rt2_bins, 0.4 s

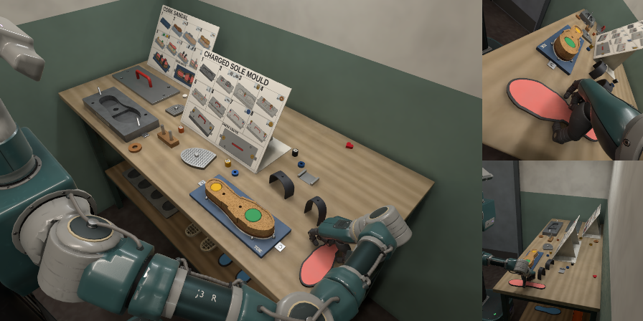R 540 -345 6, 0 -1 -100, 0 100 -1, 37, tips 15 10 115, 15 82 116, 6 44 74, -10 40 66, -21 39 60. Base. Camera 46 -519 772, 52 52 -68, 70 -71 -1

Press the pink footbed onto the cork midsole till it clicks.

0 128 128 128 128 128 128 213 128 135 125 129 121 125 128 128 124 128 128 124 129 129 125 128 128 128
